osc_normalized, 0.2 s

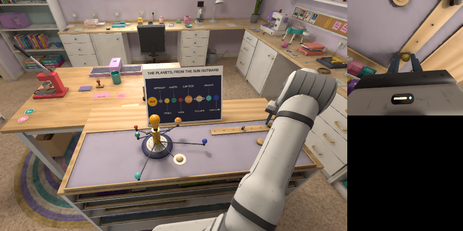R 554 -441 40, 0 0 -100, 73 68 0, 31. Base. Camera 7 140 658, 73 -8 -67, -11 -99 0

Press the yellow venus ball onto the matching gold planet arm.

[0.001, 0.001, -0.012, 0.000, 0.000, 0.000, 0.43, 0.000, 0.000, 0.000]
